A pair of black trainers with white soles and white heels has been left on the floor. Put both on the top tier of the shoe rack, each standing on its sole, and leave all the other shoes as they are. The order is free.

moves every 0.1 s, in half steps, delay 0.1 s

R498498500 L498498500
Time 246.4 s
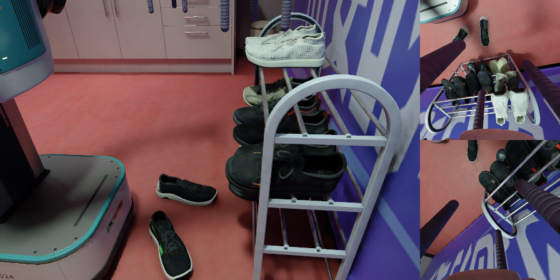C533 R522532406500600500511500599116e425456387 L465539517500600500511500599116e390432469

L496506499
L494520500500500498496
L490538498499502498500
L487552495497502497496
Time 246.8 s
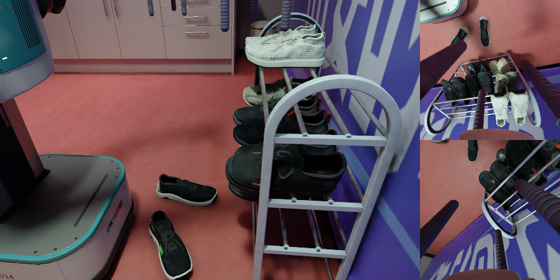C533 R522532406500600500511500599116e425456387 L464544517501600500511500599112e391432470

L484568492497502497500
L484580490497502495496e535506515
L484586490497502495500
L482588491497502495496
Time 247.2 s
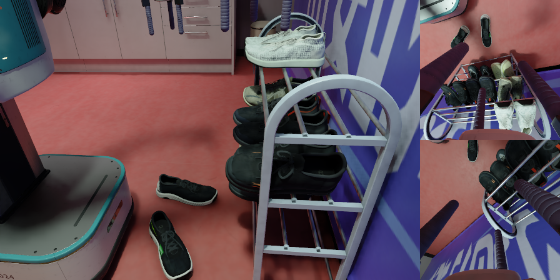C533 R522532406500600500511500599116e425456387 L461562515503600497513503599104e398433475

L481590493497502495500
L482592491497502495496
L482592489497504495500e564518566
L483590487497504495496e565524577
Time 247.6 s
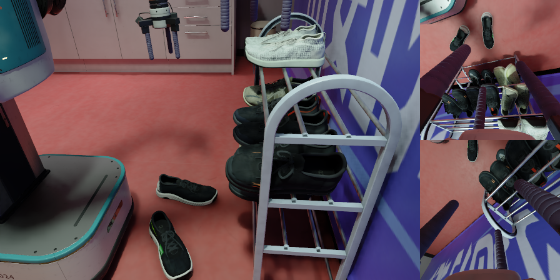C533 R522532406500600500511500599116e425456387 L457583513506600494515505599096e410435488

L484588490497502495500e562532595
L482588489495502495496e564542605
L484582492497502495500e558550602
L486570492499502496500e546552603
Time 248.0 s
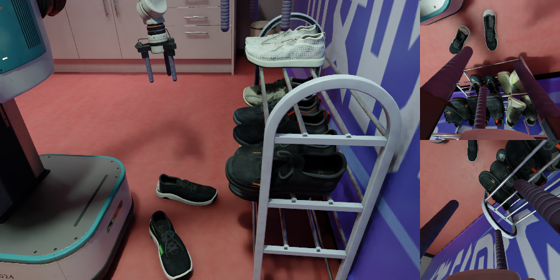C533 R522532406500600500511500599116e425456387 L454603511508599491517507598088e424444510

L488562491497502495497
L489564493
L491568496499502496500
L494570492497502495496
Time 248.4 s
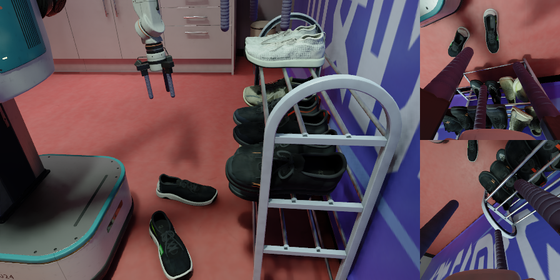C533 R522532406500600500511500599116e425456387 L452618510510599489519508598085e431459533

L494574492495502495500
L494578492497502495497
L492582490497502495500
L490584489497504495496
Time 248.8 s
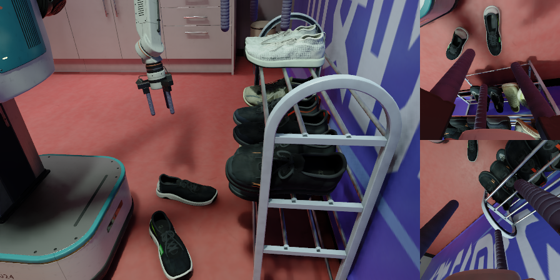C533 R522532406500600500511500599116e425456387 L450638507513598486522511597074e435482551

L490582491497502495500
L489576493497502497497
L489576493497502497500e510590519
L491578494497502495500e515584506
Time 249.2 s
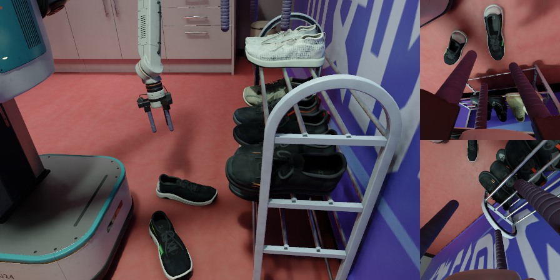C533 R522532406500600500511500599116e425456387 L448654506515598484523512597071e438503558

L492578492495504495497e521582489
L490580489e523578483
L488582489497504497497e521582476
L489582487495504495500e517582475
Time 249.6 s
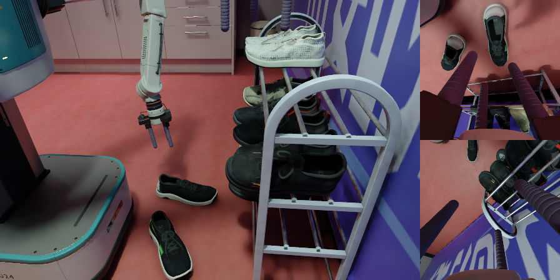C533 R522532406500600500511500599116e425456387 L447673504517597482526514596065e442521554

L489582487495504495496e507584479
L488584489e501586480
L488582489497502497500e491584485
L491574494497504497500
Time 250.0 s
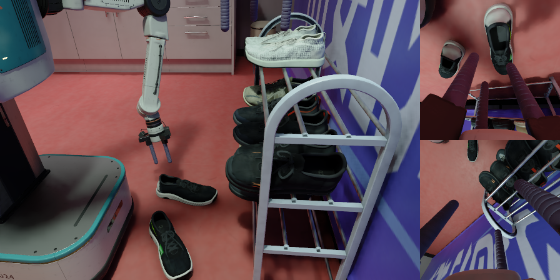C533 R522532406500600500511500599116e425456387 L444692502519596479528515595061e443540550

L493562496497504497497
L495546497
L497530497499500498500
L499514496
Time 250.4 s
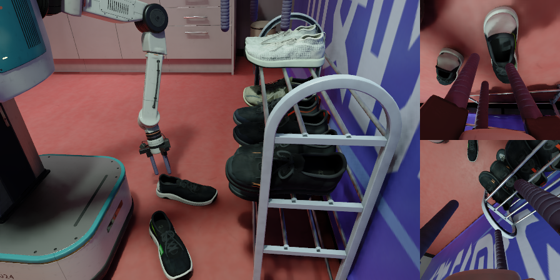C533 R522532406500600500511500599116e425456387 L443704501520595477530517594058e439551549

hold
hold
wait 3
L498496500
hold
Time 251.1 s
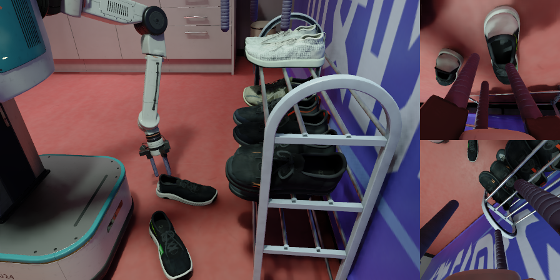C533 R522532406500600500511500599116e425456387 L443704501520595477530517594058e439552549

L500496500
hold
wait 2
L500504498
L502508499
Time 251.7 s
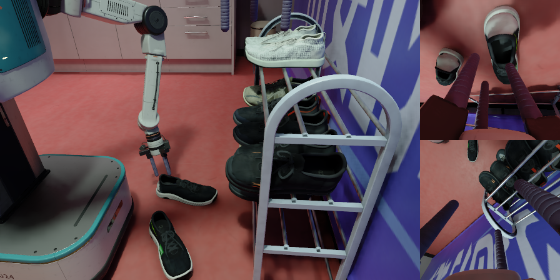C533 R522532406500600500511500599116e425456387 L443704501520595477530517594058e439552549

L503508497
L503508497
L503508497
L503508497
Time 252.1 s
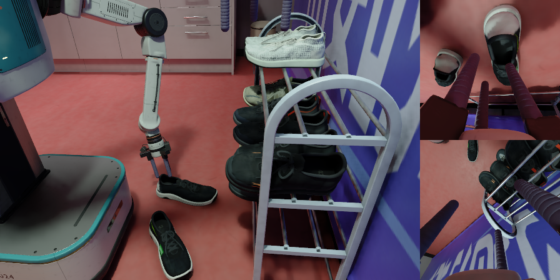C533 R522532406500600500511500599116e425456387 L444707500520595477530517594058e439554547

L503508497
L505508497
L502508499
L500508498
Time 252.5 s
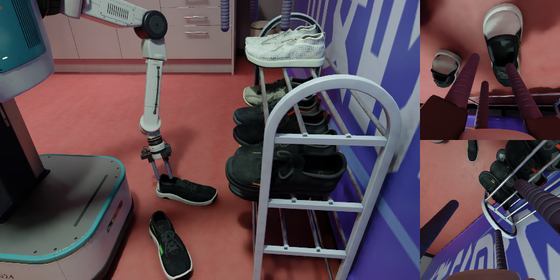C533 R522532406500600500511500599116e425456387 L445709499520595476530517594058e439556546

L502508499
L504508499
L502508499
L503508497
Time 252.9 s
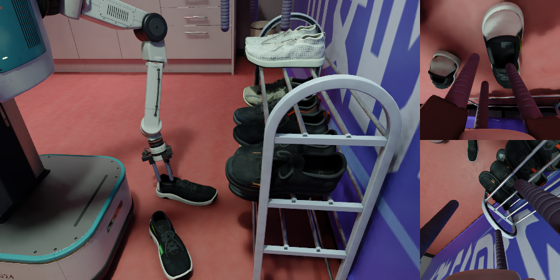C533 R522532406500600500511500599116e425456387 L446711499520595477530517594058e439558545

L503508497
L500508498
L502508499
L505508497
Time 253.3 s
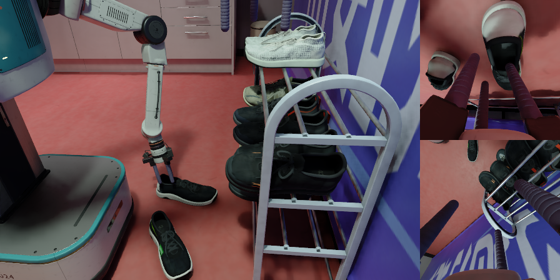C533 R522532406500600500511500599116e425456387 L446714499520595477530517594058e438560544

L503508497
L501508496
L503508497
L503508497
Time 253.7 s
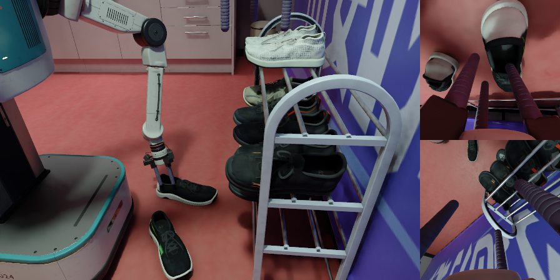C533 R522532406500600500511500599116e425456387 L447716498520595477530517594058e438562542

L503508497
L503510497
L502508499
L502508499
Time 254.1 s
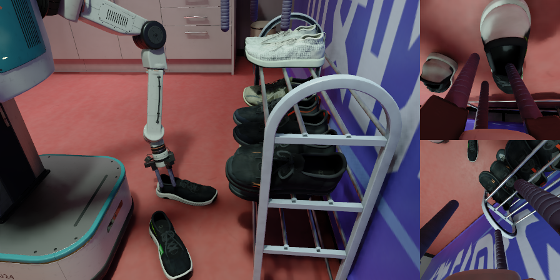C533 R522532406500600500511500599116e425456387 L447718497520595477530517594058e438564541

L505508497
L503508497
L500506498
L500506498
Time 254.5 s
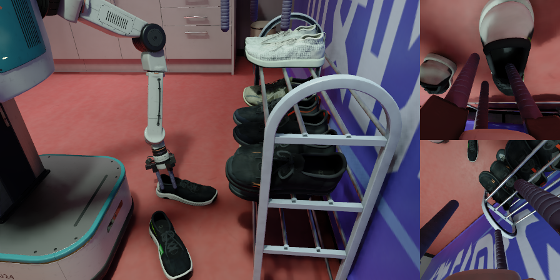C533 R522532406500600500511500599116e425456387 L448721497520595477530517594058e437566540

L503508497
L503508497
L503508497
L501508496
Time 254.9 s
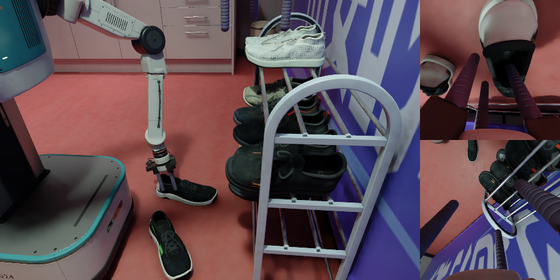C533 R522532406500600500511500599116e425456387 L449723496520595477530517594058e436568539

L500508498
L502508499
L502508499
L501508496
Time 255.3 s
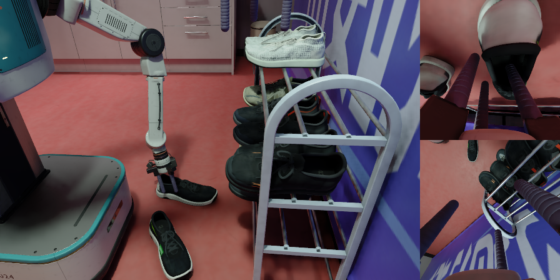C533 R522532406500600500511500599116e425456387 L449725496520595477530517594058e436570537

L501508496
L503508497
L502506499
hold
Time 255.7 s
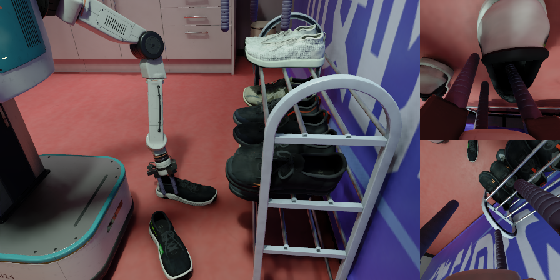C533 R522532406500600500511500599116e425456387 L450727495520595476530517594058e435572536

hold
L498498500500500500460
L500498500500500500460
L500498500502500500460
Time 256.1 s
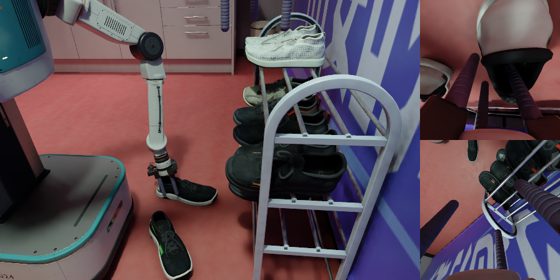C533 R522532406500600500511500599116e425456387 L450728495520595476530517594049e435572536

L500498500502500500460
L500498500500500498476
hold
hold
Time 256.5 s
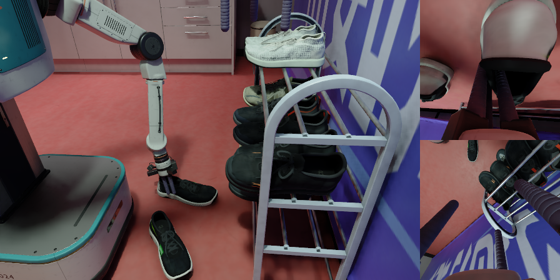C533 R522532406500600500511500599116e425456387 L450728495520595477530517594018e435572536

L502500500
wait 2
L502490500
L502476500500500500500
L503460497
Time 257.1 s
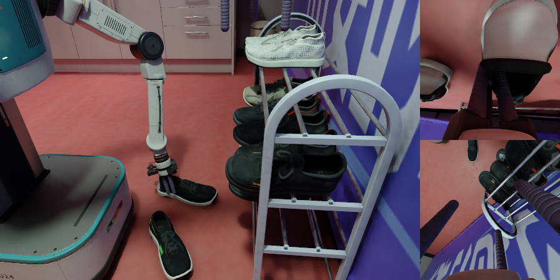C533 R522532406500600500511500599116e425456387 L450727495520595477530517594018e436570536

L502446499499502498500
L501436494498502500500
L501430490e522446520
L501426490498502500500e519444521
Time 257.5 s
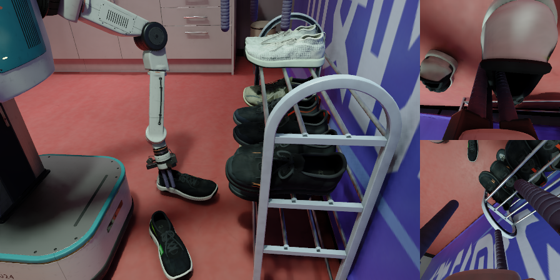C533 R522532406500600500511500599116e425456387 L450715494519595476530518594018e441559540

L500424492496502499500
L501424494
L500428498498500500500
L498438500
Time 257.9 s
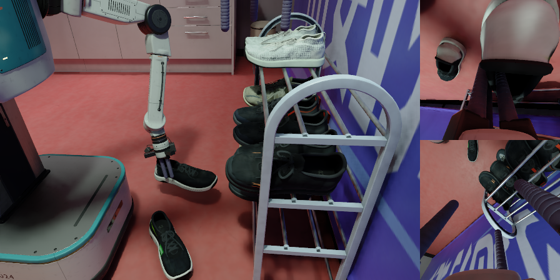C533 R522532406500600500511500599116e425456387 L450698493519595474531520593018e445545545

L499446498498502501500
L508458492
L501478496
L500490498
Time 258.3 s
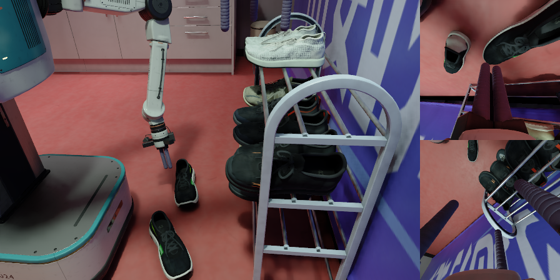C533 R522532406500600500511500599116e425456387 L450688492518594472532521592008e446537547

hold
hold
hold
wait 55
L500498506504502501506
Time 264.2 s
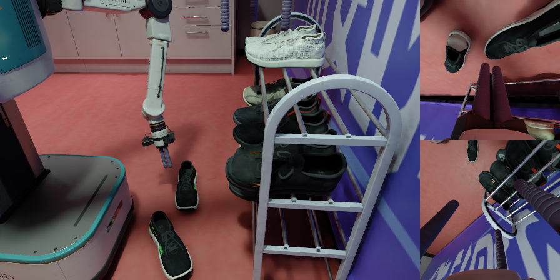C533 R522532406500600500511500599116e425456387 L450688492518594472532521592008e446537547

L504498516507506504514
L509498523513510507506
L512498532516512510506
L517500539520514511500
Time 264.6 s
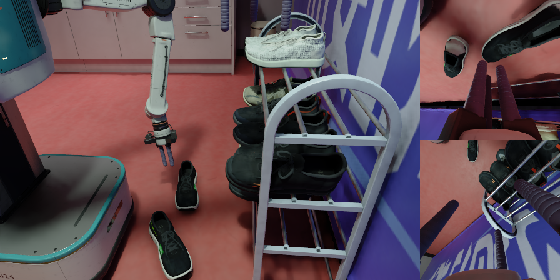C533 R522532406500600500511500599116e425456387 L452688497512597479537516592016e452532539

L517502546522518512523
L517504548524522510500
L517506548524522510509
L516508550522522510500
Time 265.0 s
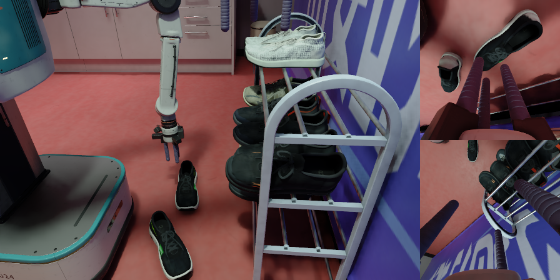C533 R522532406500600500511500599116e425456387 L456689508502600494550505587048e460528520

L518508552523524508506
L517510554521526507500
L515514553521526505504
L513516553521526505500
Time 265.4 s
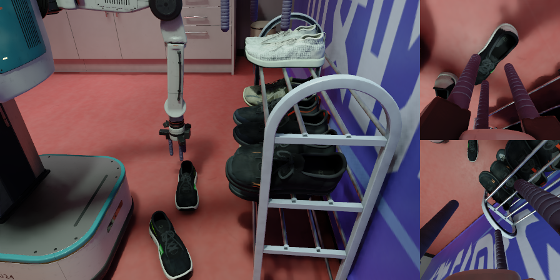C533 R522532406500600500511500599116e425456387 L459692519496599509565495575058e462531504

L515518553520526503500
L515522553518528503500
L512530551516528502500
L509542544514524502500
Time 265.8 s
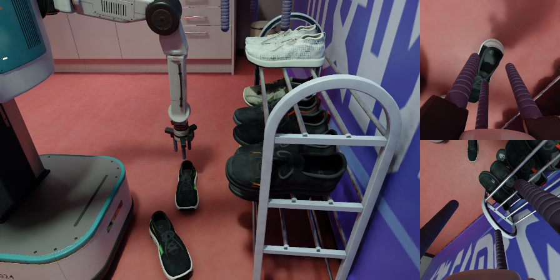C533 R522532406500600500511500599116e425456387 L463698531497597523580489559058e461540495

L505550536510520501500
L502540525509516498500
L501526519507512498500
L500512506
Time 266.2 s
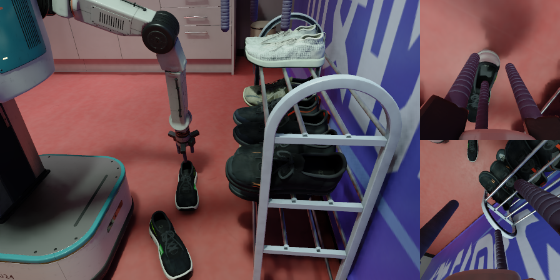C533 R522532406500600500511500599116e425456387 L464707537500596529587486548058e457552491

L500502502
hold
hold
hold
L500502500
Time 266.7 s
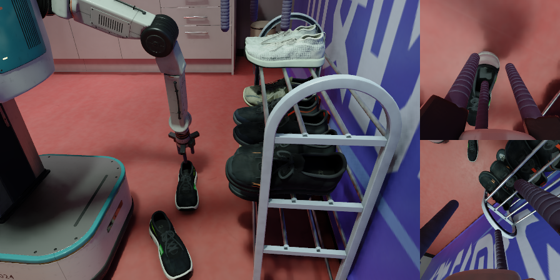C533 R522532406500600500511500599116e425456387 L464708538500596529587485547058e457552491

L500506502
L500508502
L500508502
L500510502
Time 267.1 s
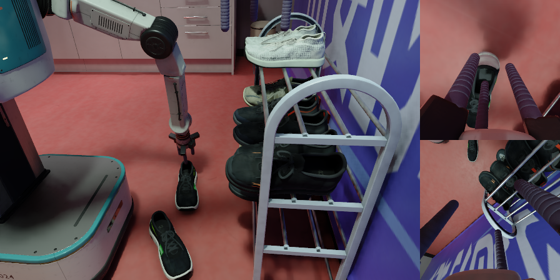C533 R522532406500600500511500599116e425456387 L464710538500596529587485547058e456555492

L500510502
L500508502
L500508502
L500508502
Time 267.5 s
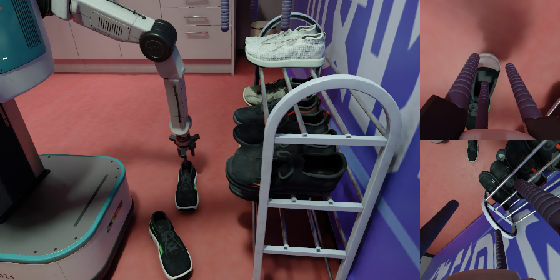C533 R522532406500600500511500599116e425456387 L464712539500596529587485547058e455557493

L499508504
L499508504
L499508504
L499508504
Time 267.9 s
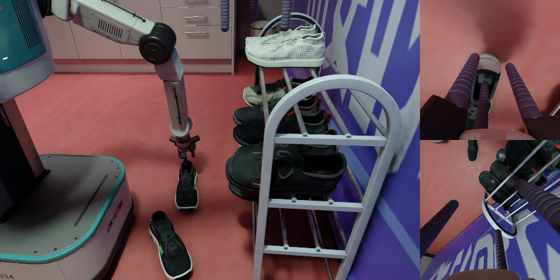C533 R522532406500600500511500599116e425456387 L464715539500596529587485547058e454560494

L499510504
L500508502
L500506502
L501508502
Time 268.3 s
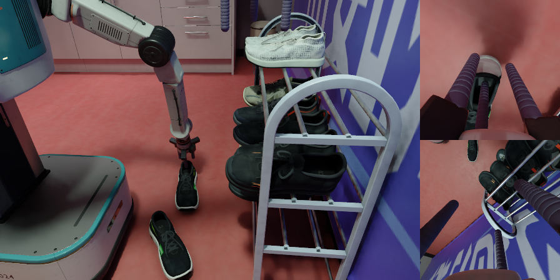C533 R522532406500600500511500599116e425456387 L464717540500596529587485547058e453562494

L500508502
L500506502
L501506502
L500508502
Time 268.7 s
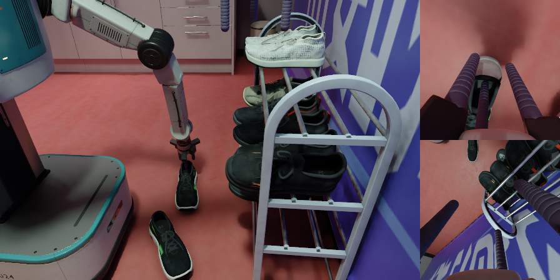C533 R522532406500600500511500599116e425456387 L464719541500596529587485547058e452564495

L498508501
L500508502
L499508504
L499506504
